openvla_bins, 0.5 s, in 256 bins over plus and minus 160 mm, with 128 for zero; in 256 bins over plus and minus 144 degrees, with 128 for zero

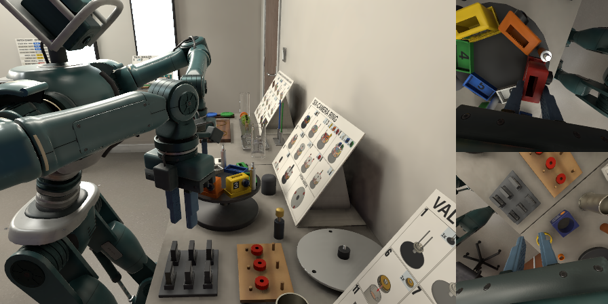R -78 115 541, 2 93 37, 88 16 -46, 24. L -86 26 867, 2 93 38, -100 2 -1, 29. Base. Camera 505, -2 -93 -37

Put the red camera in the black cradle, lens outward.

128 128 128 128 128 128 56 128 133 130 128 128 128 44 128 128 128
